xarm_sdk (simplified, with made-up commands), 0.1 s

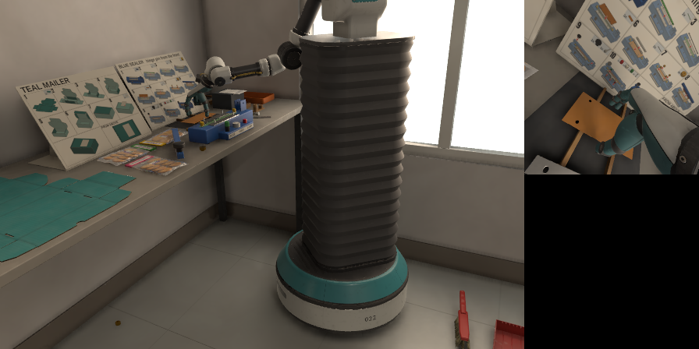R 514 -385 815, 0 0 -100, 74 -67 0, 79, tips 15 0 125, 24 93 126, 6 94 125, -10 40 66, -21 39 60. Base. Camera 687 1474 1277, -22 -90 -38, -97 25 -5
arm.set_servo_cartesian([514.1, -384.8, 815.1, -180.0, -0.1, 47.9])
arm.set_gripper_position(699)
arm.move_thumb(14.8, -0.3, 124.7)
arm.move_index(23.8, 93.4, 125.7)
arm.move_middle(6.1, 93.8, 125.4)
arm.move_ring(-9.8, 40.1, 66.2)
arm.move_little(-21.4, 39.0, 60.1)
base.move(0.0, 0.0, 0.0)

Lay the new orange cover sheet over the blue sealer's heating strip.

arm.set_servo_cartesian([513.9, -384.5, 805.3, -179.9, -0.2, 47.4])
arm.move_thumb(14.9, -0.3, 124.7)
arm.move_index(23.6, 93.4, 125.1)
arm.move_middle(6.0, 94.0, 125.4)
arm.move_ring(-9.9, 40.1, 66.3)
arm.move_little(-21.1, 39.0, 60.5)
base.move(-0.2, -0.1, 0.0)
